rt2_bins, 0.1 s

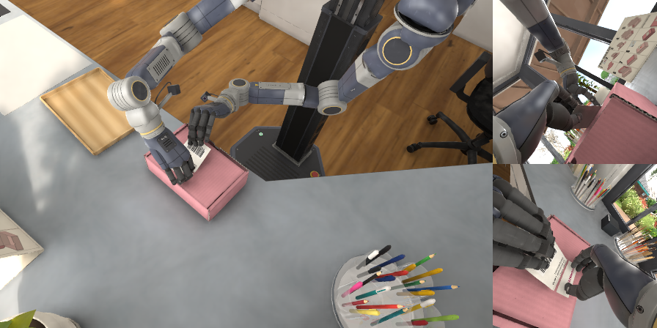R 573 -57 842, 0 0 -100, -3 100 0, 34, tips 16 22 125, 21 72 125, 4 71 125, -13 73 122, -28 74 109. L 495 -78 867, 83 39 -40, -51 25 -82, 0, tips 15 -36 124, 22 -52 126, 3 -51 125, -12 -49 121, -27 -51 109. Base. Camera 808 282 1554, -45 -26 -86, -65 75 11

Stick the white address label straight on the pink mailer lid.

0 128 128 128 128 128 128 158 128 128 128 128 128 128 128 128 128 128 128 128 128 128 128 124 128 128 128 128 128 207 128 131 128 128 124 128 128 125 128 128 125 128 128 125 128 128 128 128
